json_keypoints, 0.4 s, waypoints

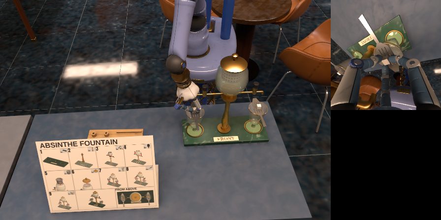R 445 43 174, -5 29 -96, -75 -65 -15, 19, tips 0 -18 146, 14 8 146, -16 8 146. Base. Camera 1267 106 1065, -66 -15 -74, -17 98 -5
{"arm": {"points": [450.9, 8.8, 289.0, 459.2, 55.6, 177.2, 430.3, 30.6, 171.3], "thumb": [0.0, -18.0, 146.4], "index": [14.2, 8.2, 146.0], "middle": [-15.7, 7.7, 146.3]}, "base": [0.0, 0.0, 0.000]}

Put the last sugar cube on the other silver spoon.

{"arm": {"points": [451.0, 8.8, 289.0, 462.2, 58.1, 177.8, 427.5, 28.1, 170.7], "thumb": [0.0, -21.4, 146.3], "index": [17.6, 9.9, 146.0], "middle": [-19.2, 10.2, 146.2]}, "base": [0.7, 0.6, 0.000]}
